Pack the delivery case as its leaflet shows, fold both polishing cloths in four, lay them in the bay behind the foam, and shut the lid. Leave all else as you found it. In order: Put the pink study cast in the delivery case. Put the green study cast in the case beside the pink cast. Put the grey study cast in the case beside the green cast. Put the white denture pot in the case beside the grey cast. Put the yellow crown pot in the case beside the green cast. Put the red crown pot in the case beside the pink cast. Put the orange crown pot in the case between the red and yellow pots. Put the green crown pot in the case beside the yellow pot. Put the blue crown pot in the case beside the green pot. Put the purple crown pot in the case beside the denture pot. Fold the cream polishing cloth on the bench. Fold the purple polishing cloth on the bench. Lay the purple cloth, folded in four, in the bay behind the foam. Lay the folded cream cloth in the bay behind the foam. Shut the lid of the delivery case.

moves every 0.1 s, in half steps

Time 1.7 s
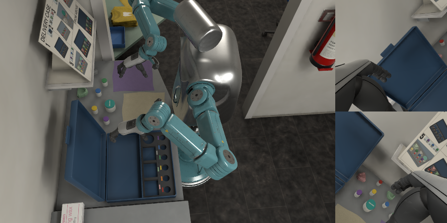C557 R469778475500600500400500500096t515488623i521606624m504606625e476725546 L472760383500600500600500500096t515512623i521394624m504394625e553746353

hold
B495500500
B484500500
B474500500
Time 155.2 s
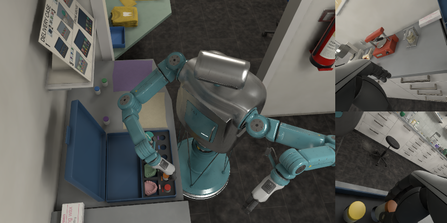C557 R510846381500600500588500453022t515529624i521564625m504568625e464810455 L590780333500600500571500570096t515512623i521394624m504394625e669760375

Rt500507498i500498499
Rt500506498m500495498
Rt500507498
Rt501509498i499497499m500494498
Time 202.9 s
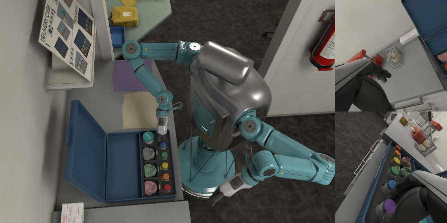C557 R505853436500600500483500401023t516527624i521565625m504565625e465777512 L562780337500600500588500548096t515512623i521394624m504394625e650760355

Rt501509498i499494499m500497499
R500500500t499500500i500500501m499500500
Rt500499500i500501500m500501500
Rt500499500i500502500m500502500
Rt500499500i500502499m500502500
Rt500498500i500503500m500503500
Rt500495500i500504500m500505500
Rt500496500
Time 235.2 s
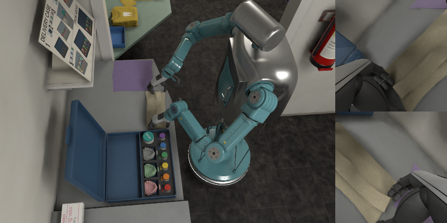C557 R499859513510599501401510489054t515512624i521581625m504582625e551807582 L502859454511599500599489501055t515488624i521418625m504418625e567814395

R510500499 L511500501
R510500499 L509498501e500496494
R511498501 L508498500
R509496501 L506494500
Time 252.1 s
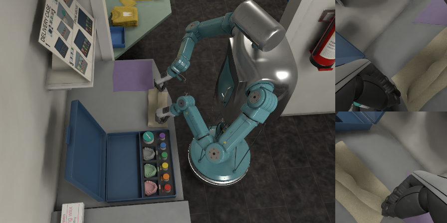C557 R502849509500600500401500489000t514540626i522547625m504549627e550807582 L505849457500600500600500501000t514459625i521451625m504450625e566813394

R483480499 L484480495
R484482501 L484480495
R484482501 L484482495
R484482501 L484482495
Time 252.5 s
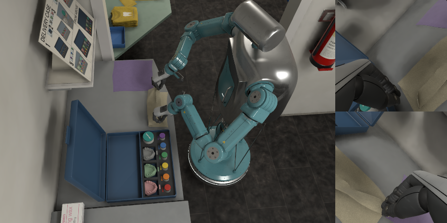C557 R498845509500600500401500489000t514540626i522547625m504549627e548805581 L502845456500600500600500500000t514459625i521451625m504450625e564811394

R485484500 L486486496
R490490501 L491490499
L496496499
R498498501
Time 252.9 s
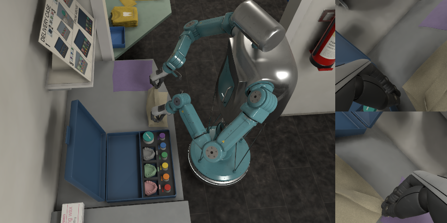C557 R496843509500600500401500489000t514540626i522547625m504549627e547804580 L499843456500600500600500501000t514459625i521451625m504450625e563810395

hold
hold
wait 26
R504506499 L494500502
R506514498 L489500505t502500499i500494501m500496500
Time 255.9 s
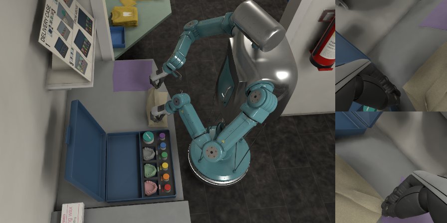C557 R497844509500600500401500489000t514540626i522547625m504549627e547804580 L499843456500600500600500501000t514459625i521451625m504450625e562810395

R510520499 L486504508t501510500i501485501m500487501
R512526498 L482508510500502500500t501518500i501480501m500483501
R512528498 L480510510t501517500i500482500m500483500
R511526497e507506502 L481512508500502500500i499488499m500489499
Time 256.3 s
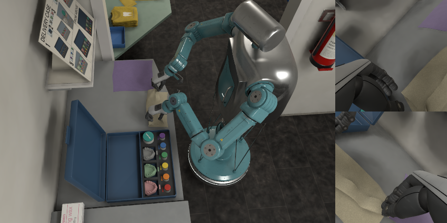C557 R499849509500600500401500489000t514541626i522547625m504549627e549806580 L495845458500600500600500500029t515476625i522431626m504432626e560810397

R512526498 L483514507500502500500
R512528498 L486516508500504500500t500502500
R514530498498500501500 L488520508i500499500m500499500
R512526498 L489520505501504502500
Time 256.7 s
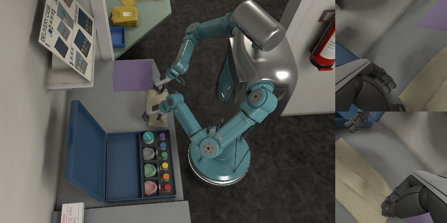C557 R502855508500600500401500489000t514541626i522547625m504549627e551808581 L492848459501600500600499497035t515479625i521428625m504428625e560810400

R511522501 L493516504
R508514500 L494510502500502500500
L496506501
R502502499
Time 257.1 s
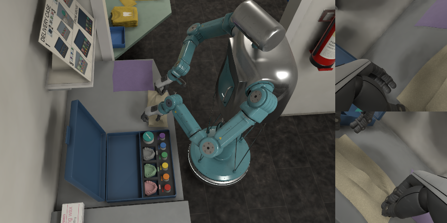C557 R503857508500600500401500489000t514541626i522547625m504549627e553810581 L491850460500600500600500496036t515479625i521428626m504428625e560811400

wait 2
R500498500t502511496i499496498m500497497
R500496500t502499499i501510502m500508499
Rt502487500i500518502m500517500
R500498500t501482499i501522501m500519499
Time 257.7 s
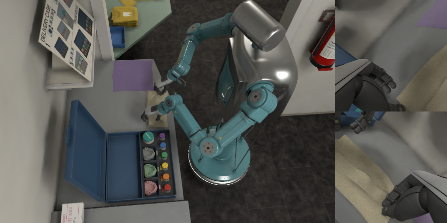C557 R503857508500600500401500489002t515539625i522556626m504556626e553809581 L491850460500600500600500496036t515479625i521428626m504428625e560811400

Rt500482499i499517500
Ri499509499m500509499
Rt500495500
hold
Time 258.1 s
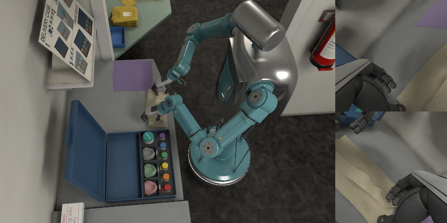C557 R503857508500600500401500489035t515521624i521572626m504572625e553809581 L491850460500600500600500496036t515479625i521428626m504428625e560811400

hold
R498492499
R498484499502500499500
R493476498
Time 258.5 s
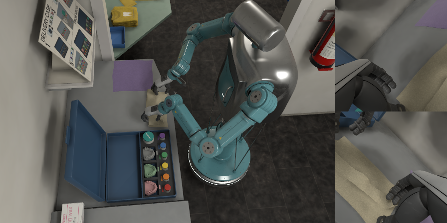C557 R503855508500600500401500489036t515521625i521572626m504572625e552809581 L491850460500600500600500496036t515479625i521428626m504428625e560811400

R487472500
R480472502500498500500
R475478501500496500500
R469488501
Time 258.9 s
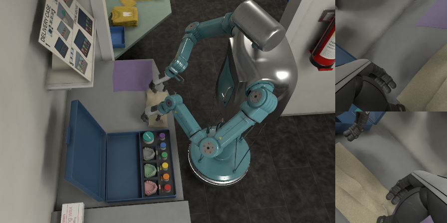C557 R499850508500600500401500488036t515521625i521572626m504573625e549807580 L491850460500600500600500496036t515479625i521428626m504428625e560811400

R467496502500496500500
R465502502500496500500e487486498
R465502502500496500500
R473504502500496500500
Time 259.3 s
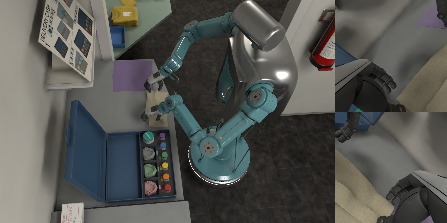C557 R492850509500600501401500485036t515521625i521572626m504573625e547804579 L491850460500600500600500496036t515479625i521428626m504428625e560811400

R482504501
hold
hold
R499500498
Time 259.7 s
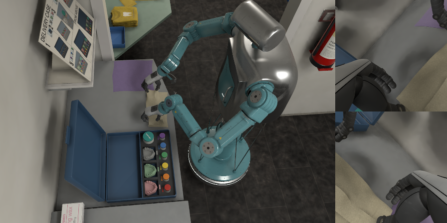C557 R489850509500600500401500484036t515521625i521572626m504573625e546804579 L491850460500600500600500496036t515479625i521428626m504428625e560811400

hold
hold
R496504499 L501504504500498500500
R493510498 L503508510
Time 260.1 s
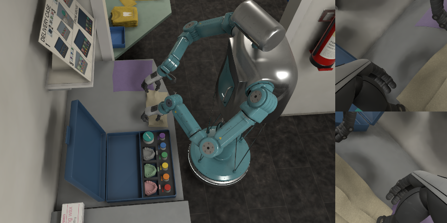C557 R489850509500600500401500484036t515521625i521572626m504573625e546804579 L491851460500600500600500497036t515479625i521428626m504428625e560811401

R491518497 L502516514500496500500
R489524497 L502522512500496500500
R493526498 L500526508
R498524499 L501524504500498500500
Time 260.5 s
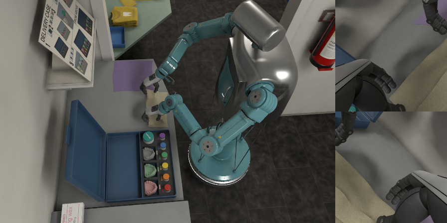C557 R487855508500600500401500484036t515521625i521572626m504573625e546805577 L491855463500600500600500499036t515479625i521428626m504428625e560813403

R500520500 L500520500e500500500
R500514500 L500514500
R500508500 L499506498
hold
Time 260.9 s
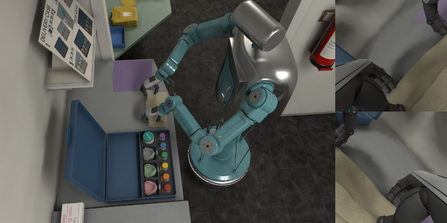C557 R487858508500600500401500484036t515521625i521572626m504573625e547806576 L491858463500600500600500499036t515479625i521428626m504428625e560813404

L500502500
hold
hold
R501506502 L502506499
R500512500 L502510499
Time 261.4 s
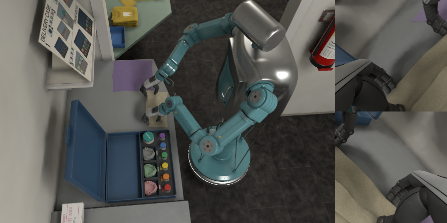C557 R487859508500600500401500484036t515521625i521572626m504573625e547807576 L491858463500600500600500499035t515479625i521428625m504428625e560813404

R500512500
R500508500
R500506500
R500508500t500501500 L498502501
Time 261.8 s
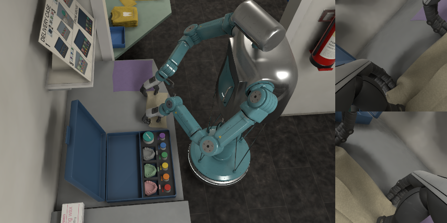C557 R487860508500600500401500484037t515520625i521572626m504573625e548807576 L492859463500600500600500499036t515479625i521428626m504428625e561813404

L498506501
L498508501
R501506502 L500508500
Rt501502500 L500506500
L499506498
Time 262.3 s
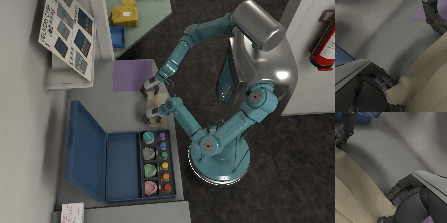C557 R487860508500600500401500484037t515521625i521572626m504573625e547807576 L491860463500600500600500499036t515479625i521428626m504428625e561814404

hold
Rt501502499
hold
Rt501504500i500497500m500498500 Lt500496500i500503500m500502500
R502506499i500494500m500496500 L502506499t500494500i500506500m500505500
R504506501500498500500m500496500 L504506499499500498500
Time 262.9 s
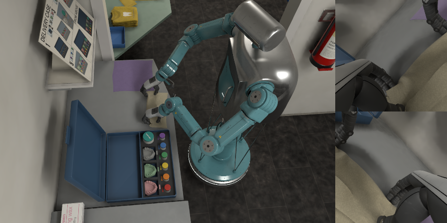C557 R487860508500600500401500484033t515522624i521570626m504571625e548807576 L492860463501600500600499499032t515478625i521431626m504430625e561814404

R504506501t500505500i500494500m500496500 L506506498t500494500i500506500m500505501
R504506501t500505500i500494500m500496500 L504506499t501494500i500506500m500505501
R504506501i500494500m500496500 L506506498t500494500i500506500m500505500
R507506502t501505500i500494500m500496500 L506506498t500494500i500507500m500506500
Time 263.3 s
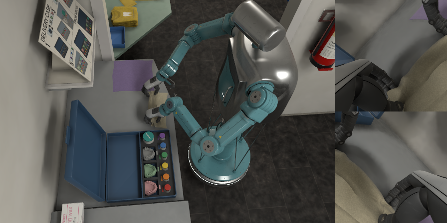C557 R488860508500600500401500483023t514526624i521563626m504566625e548807577 L493860463501600500600499499020t515472625i521437626m504437626e561814404

R507506502t501505500i500493499m500496500 L506506498t500493499i500507499m500506499
R506506500t501505500i500493499m500496500 L506508498t500493499i500508499m500505500
R506508500t500505500i500494500m500496500 L506506498t501493499i500507499m500505500
Rt500505500i500495500m500496500 L506506498i500506500m500505500
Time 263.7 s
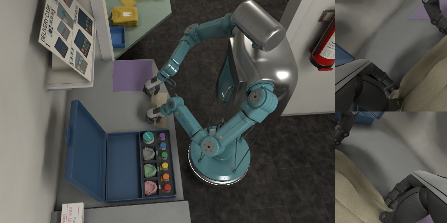C557 R490860508500600500401500483013t514531624i521556626m504561625e549808577 L494860463501600500600499499008t515467625i521444626m504443625e562814403

R504506501t501505500i500494500m500495500 Lt500495500i500506500m500505500
Rt501506500i500493499m500495500 Lt500494500i500507499m500506500
Rt501507500i500492498m500495500 Lt500499500i500503499m500506500
R501508502t501503499m500494499 Lm500507499
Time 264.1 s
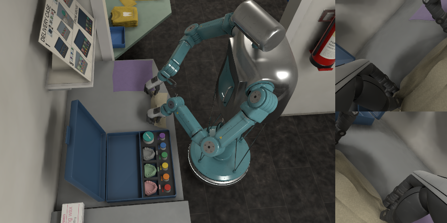C557 R490860508500600500401500483007t514533625i522552626m504558626e549808577 L494860463501600500600499499005t515466626i522446627m504447627e562814403

Ri499496499m500493499 Lt500492498i499507498m500503498
Rm500495499 Lt501487497i499509497m500503497
R502506501t501510498i499495498m500498498 Lt501485496i499511496m501503497
Rt502514497i499493498m500497498 L504506499
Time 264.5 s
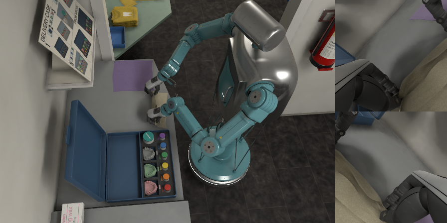C557 R490860508500600500401500483005t514532625i521550625m504555626e549808577 L494860463501600500600499499001t515465625i522448626m504448625e562814403

Rt502515496i499492497m500497497
R501508502 L502506499
Ri499492497 Li498509497
Rm501496499
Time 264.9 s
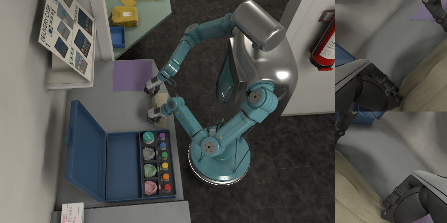C557 R490860508500600500401500483003t514535625i521550626m503555625e549808577 L494860463501600500600499499001t515464625i521448626m505448625e562814403

hold
hold
R501506502
R501498502 L502498499
R500490500 L502488499
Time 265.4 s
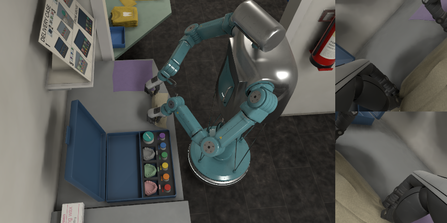C557 R490860508500600500401500483003t514535625i521550626m504555626e549808577 L494860463501600500600499499001t515465625i521449626m505448625e562814403

R500476500 L499476498
R499466498 L498466501
R500462500 L498462501
R500462500 L501462502
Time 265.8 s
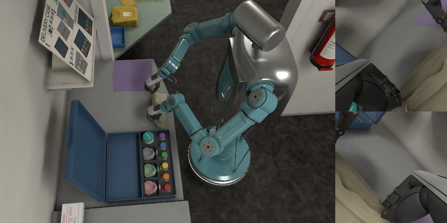C557 R490852508500600500401500483001t514536624i521550626m504554625e547806578 L494852463501600500600499499001t515465625i521449626m505448625e561813403

R500462500 L500462500
R500464500 L500462500
R498464501 L500464500
R498464499 L498464501
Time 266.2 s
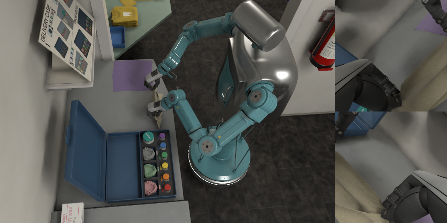C557 R490845508500600500401500483001t514536624i521550626m504554625e546803579 L494845463501600500600499499001t515465625i521449626m505448625e559811402

R496464499 L496464499
R496462499 L494464500
R494462500499500498500e485478500 L494464500
R492464500 L492464500
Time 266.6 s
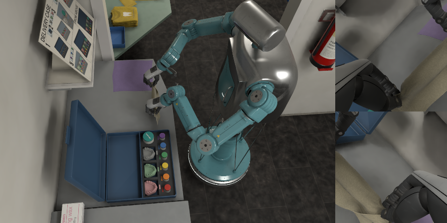C557 R489836508501600500401501483001t514536624i521550626m504554625e543800578 L493837463501600500600499499001t515465625i521449626m505448625e556808403

R490464501 L489464499
R489468499 L489468499e481480500
R489474499 L489472499
R494482500 L493482498
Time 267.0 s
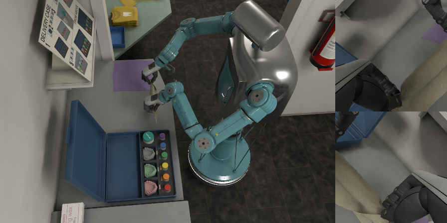C557 R487830508501600500401501483001t514536624i521550626m504554625e541797578 L491830463501600500600499499001t515465625i521449626m505448625e552804403

R496490499 L498490499
hold
R500500500
hold
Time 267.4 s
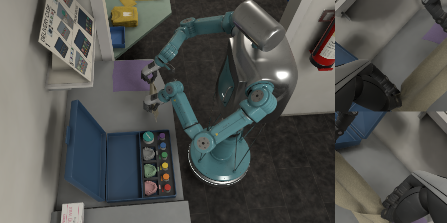C557 R486829508501600500401501483001t514536624i521550626m504554625e540796577 L491830463501600500600499499001t515465625i521449626m505448625e552804403

hold
hold
hold
hold
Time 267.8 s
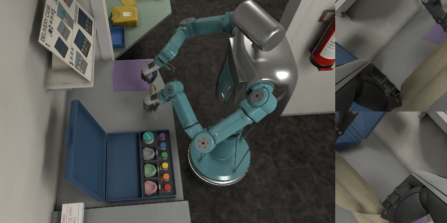C557 R486829508501600500401501483001t514536624i521550626m504554625e540796578 L491830463501600500600499499001t515465625i521449626m505448625e552804403

hold
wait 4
R508500498 L506502498
R515500495501502502500 L513502496
R524502495 L524502495
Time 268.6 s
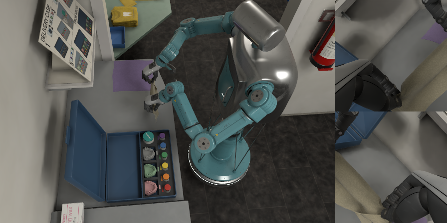C557 R487830508501600500401501484001t514536624i521550626m504554625e541797578 L491830462501600500600499499001t515465625i521449626m505448625e552804402

R529502493 L527502494501502502500
R530504495 L529504493
R530504495 L529506493
R530506495500502500500 L532508495
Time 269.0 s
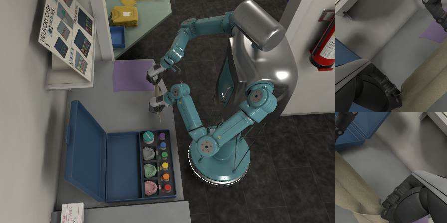C557 R493830506500600500401500484001t514536624i521550626m504554625e542799578 L497830461500600500600500498001t515465625i521449626m505448625e556806399

R529506493 L530506495
R529504493 L530506495500502500500
R530506495 L528508496
R530510497 L524512497
